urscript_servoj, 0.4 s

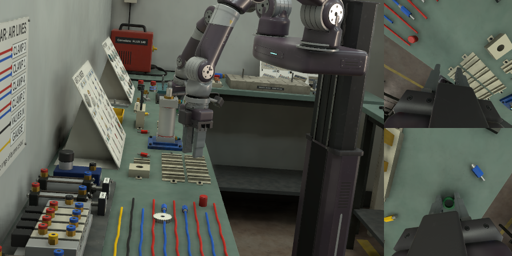R joints 67 85 22 39 1 19 0, 274 -682 19, 10 -23 -97, -92 -39 0, 31. L joints 20 56 33 66 0 25 0, 473 337 111, 0 0 -100, 34 -94 0, 39. Torso joints 935. Base. Camera 930 1868 543, -27 -93 -22, -96 26 9
servoj([1.1639, 1.4846, 0.3848, 0.6831, 0.0110, 0.3282, -0.0085]) # right
rq_move(172) # right
servoj([0.3497, 0.9771, 0.5725, 1.1523, 0.0070, 0.4392, -0.0086]) # left
rq_move(150) # left
set_torso([0.935])
set_base([0.000, 0.000, 0.0000])

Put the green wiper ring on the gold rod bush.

servoj([1.0822, 1.1003, 0.6127, 1.0094, 0.0138, 0.1577, -0.0114]) # right
rq_move(199) # right
